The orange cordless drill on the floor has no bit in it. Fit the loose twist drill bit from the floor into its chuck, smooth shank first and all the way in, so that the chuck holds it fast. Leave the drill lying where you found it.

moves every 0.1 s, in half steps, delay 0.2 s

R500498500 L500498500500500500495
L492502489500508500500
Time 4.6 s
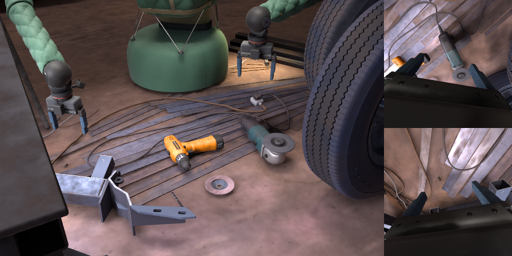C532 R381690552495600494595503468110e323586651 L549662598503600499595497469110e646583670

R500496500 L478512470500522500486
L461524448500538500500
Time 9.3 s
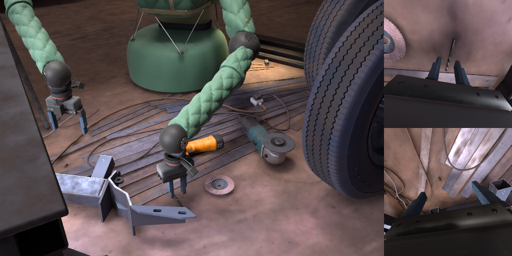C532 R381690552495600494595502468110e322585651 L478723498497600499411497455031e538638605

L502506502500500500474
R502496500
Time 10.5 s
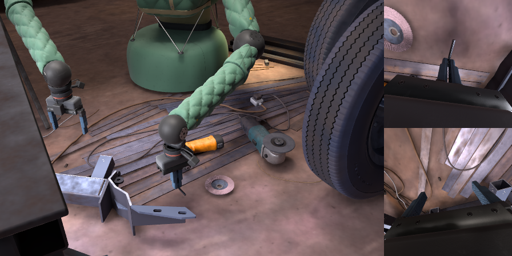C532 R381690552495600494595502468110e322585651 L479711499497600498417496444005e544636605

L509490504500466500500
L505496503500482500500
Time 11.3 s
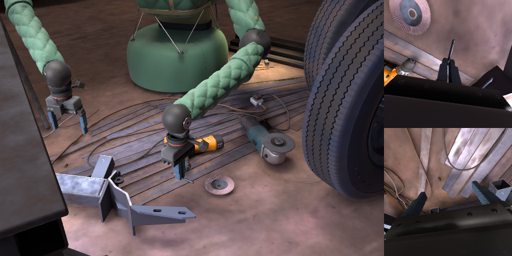C532 R381690552495600494595502468110e322586651 L482705502498600497442496418005e549636606

L509504515504434509500
L510504518502416512500
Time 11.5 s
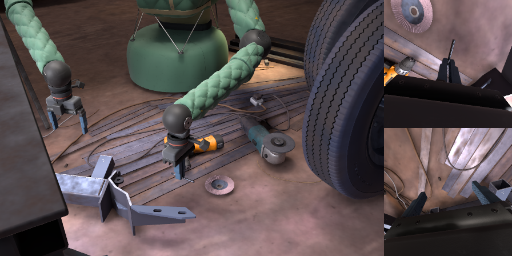C532 R381690552495600494595502468110e322586651 L483705503497600497451496413005e549637607

L512506518502408512500
L513506516500404512500
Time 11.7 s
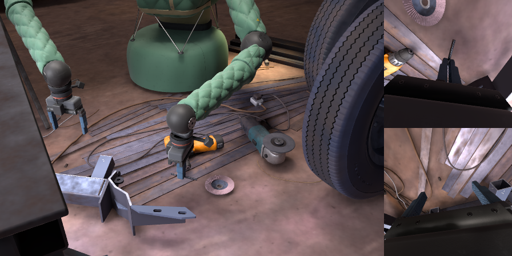C532 R381690552495600494595502468110e322586651 L484706505494600497475496403005e550639609

L513504514496404513500
L513506514494402513500
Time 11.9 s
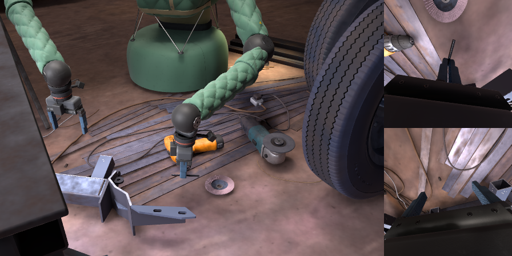C532 R381690552495600494595502468110e322586651 L485707508491599495510496401005e553643612

L515506513492404512500e521540543
L519506513492404510500
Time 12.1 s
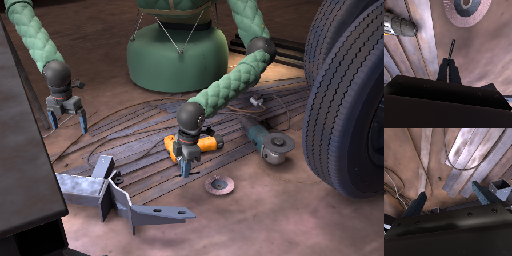C532 R381690552495600494595502468110e322586651 L486708511489599490545496411005e556648617

L519504513489404508500
L519506515489404506500
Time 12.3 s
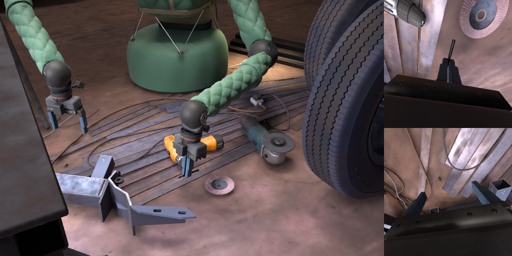C532 R381690552495600494595502468110e322586651 L486709513490598483573496432005e559652622

L519504513488406502500
L521506512488408500500
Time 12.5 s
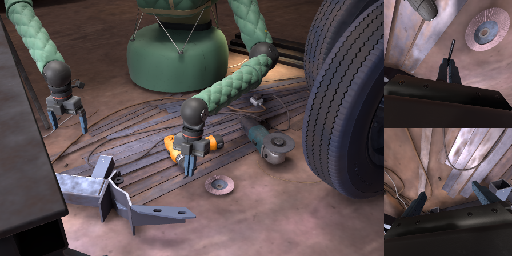C532 R381690552495600494595503468110e322586651 L487710515494597477592496462005e561657626

L515510515487418498500
L512514520489434498500
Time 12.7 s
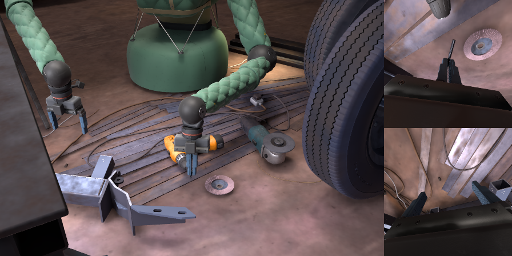C532 R381690552495600494595503468110e322586651 L488710516502596472600497496005e560661631

L502518520491460498500
L498522519496482499500
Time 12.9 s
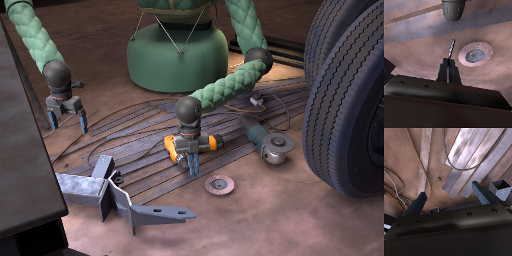C532 R381690552495600494595502468110e322586651 L488712518511595470597497524005e557665634

L496514511498494498500
hold
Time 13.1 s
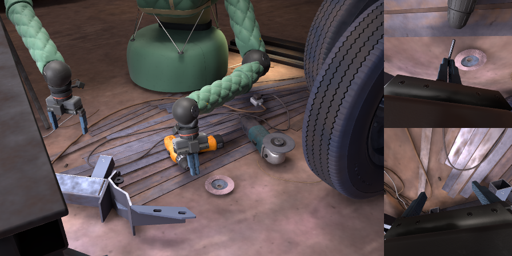C532 R381690552495600494595502468110e322586651 L488715520516594469593497536005e555668637

hold
L500498500
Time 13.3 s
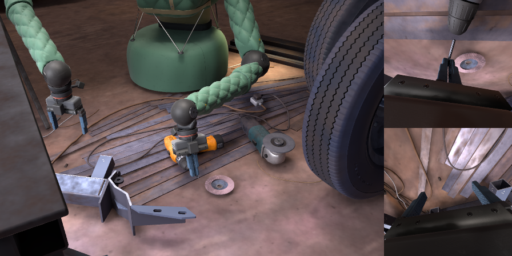C532 R381690552495600494595502468110e322586651 L488716520516594469593496538005e555669638

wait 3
L497498507500498502500
L494498513502496502500
L492498514
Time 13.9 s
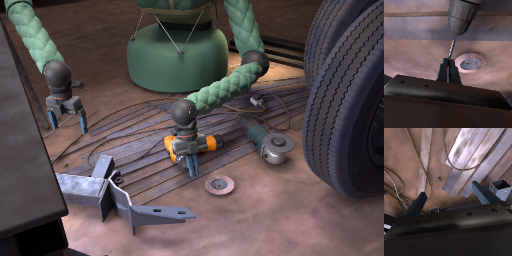C532 R381690552495600494595502468110e322586651 L487716520516594469593496538005e554669638

L494498511
L498498509
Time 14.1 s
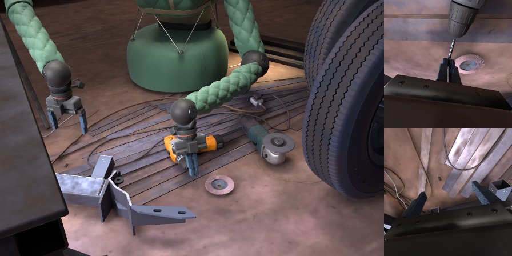C532 R381690552495600494595502468110e322586651 L487716522516594470592497539005e554670639

L499496506
L499494504
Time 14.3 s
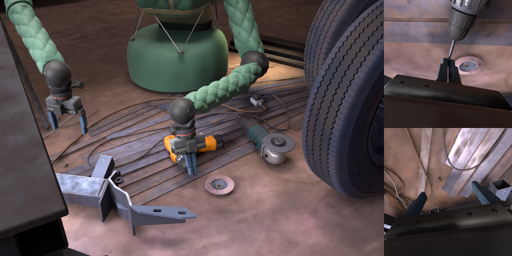C532 R381690552495600494595502468110e322586651 L486716523516594470592496539005e554670639

L498494502
hold
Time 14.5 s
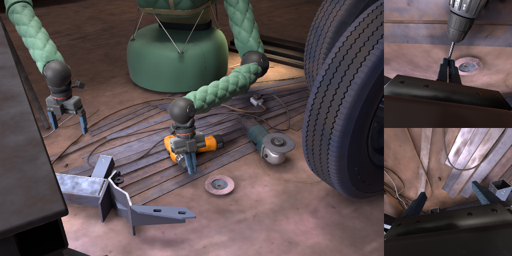C532 R381690552495600494595502468110e322586651 L486716524516594470592496539005e554671639

L500496502
L498498502505500503500
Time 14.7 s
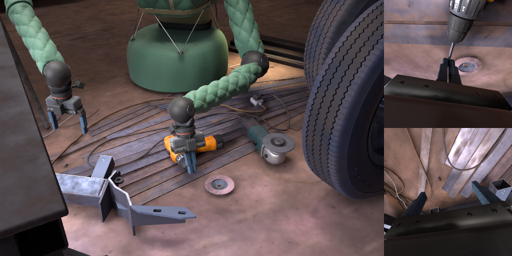C532 R381690552495600494595502468110e322586651 L486716524517594470592496539005e554671640

L498502502511500506500
L498504502518500507500
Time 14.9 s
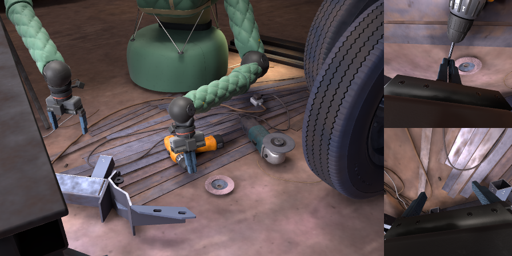C532 R381690552495600494595502468110e322586651 L486715524517594470592496539005e555671640

L498506502518500509500
L498504502513500506500
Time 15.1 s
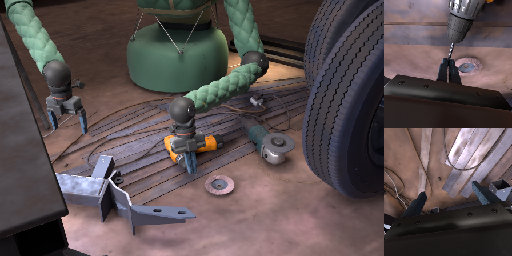C532 R381690552495600494595502468110e322586651 L486716524515595473592496539005e554670639

hold
hold
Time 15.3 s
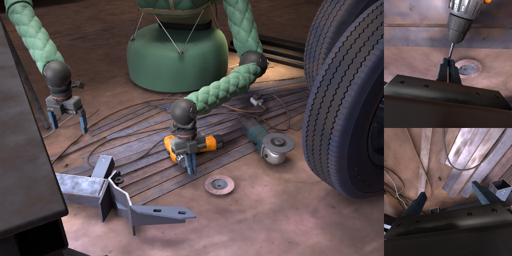C532 R381690552495600494595502468110e322586651 L486716524512597480592496539005e552670638

hold
hold
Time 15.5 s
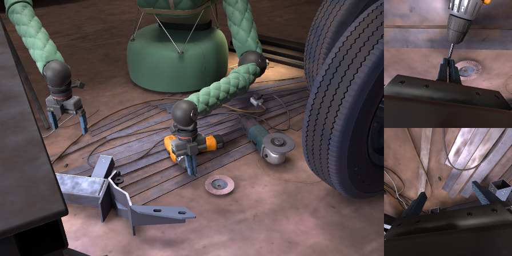C532 R381690552495600494595502468110e322586651 L486717524512598482592496539005e552670637

L500502502509500506500
L501506504520500510500
L499508506524500510500
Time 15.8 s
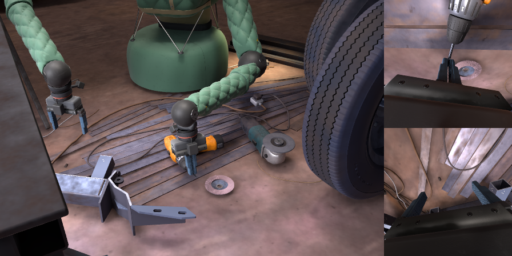C532 R381690552495600494595502468110e322586651 L486717524512598482592496539005e552670637

L496506509522500508500
L494504513516500507500
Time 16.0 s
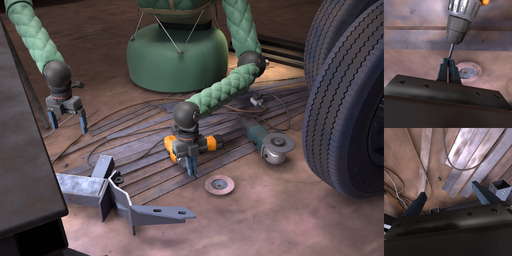C532 R381690552495600494595502468110e322586651 L486717524508599489592497538005e550669636

L493500516
L493498518502500502500
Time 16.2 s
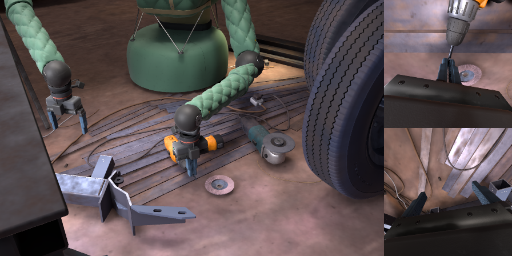C532 R381690552495600494595502468110e322586651 L485718525505600497592496538005e548668634

L493498518
L494500513
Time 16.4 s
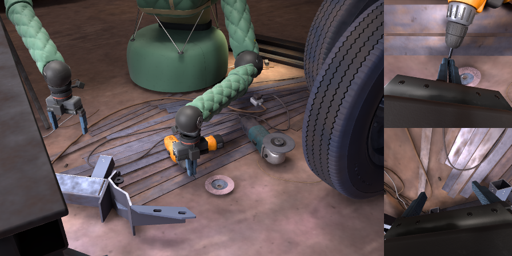C532 R381690552495600494595502468110e322586651 L485718526504600500592496538005e548669635

L494498511
L495496507
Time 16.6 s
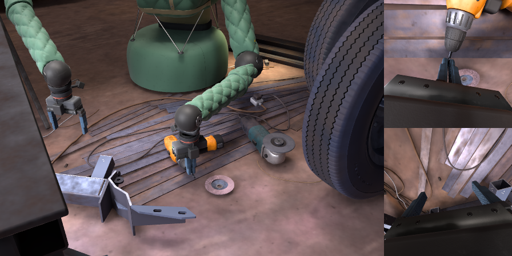C532 R381690552495600494595502468110e322586651 L484718528504600500592496538005e548669636

L497498507
hold
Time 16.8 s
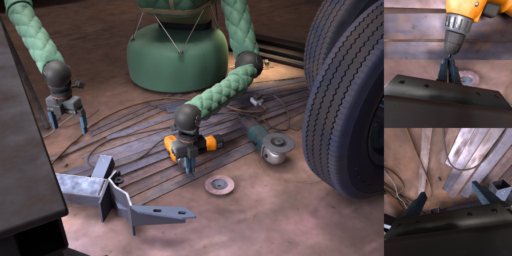C532 R381690552495600494595502468110e322586651 L484718529504600500593496538005e548670636

hold
L500498500
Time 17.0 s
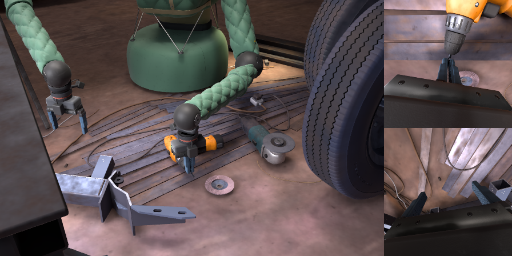C532 R381690552495600494595502468110e322586651 L483718530504600500593497538005e548670636

L502498498
L503498495
